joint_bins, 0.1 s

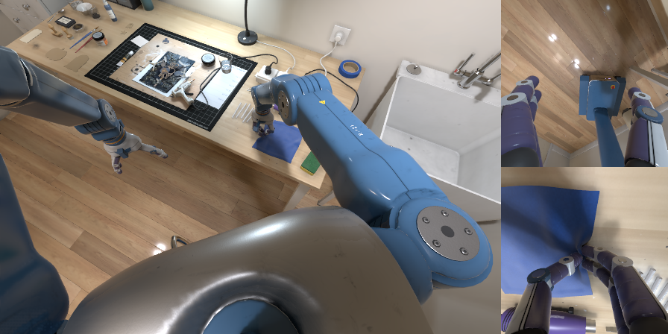R joints 83 1 40 -4 -43 -49, 635 -247 777, -3 -5 -100, 63 77 -5, 0, tips 0 -12 145, 12 4 147, -12 3 147. L joints 124 0 98 0 -26 90, 545 225 950, 0 0 -100, 0 -100 0, 126, tips 0 75 145, 12 -74 147, -12 -74 147. Torso joints 845. Camera 137 -19 1584, 39 -14 -91, -31 -95 1

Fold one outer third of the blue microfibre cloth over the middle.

137 130 142 133 138 123 0 128 128 128 128 128 128 128 128 128 128 128 128 128 128 128 255 128 128 128 128 128 128 128 128 128 128
